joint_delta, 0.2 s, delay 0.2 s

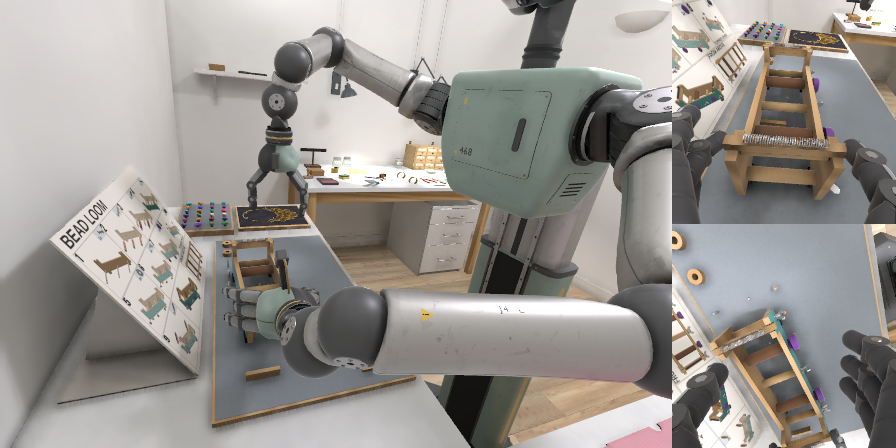R joints 122 42 -123 110 -73 19 -2, 508 -244 203, 0 0 -100, -91 41 0, 99, tips 0 -59 145, 23 58 147, 0 58 147, -23 58 147. L joints 54 32 -62 74 -55 30 120, 582 -10 110, -6 -93 -37, -100 6 0, 100, tips 0 61 145, 23 -78 145, 0 -57 147, -23 -78 145. Torso joints 753. Camera 720 466 456, -43 -82 -37, -90 43 9

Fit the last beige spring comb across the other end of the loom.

R500500500500500500500501t500500500i500500500m500500500r500500500 L497499498496502501495481t500491501i500500500m500513500r500500500
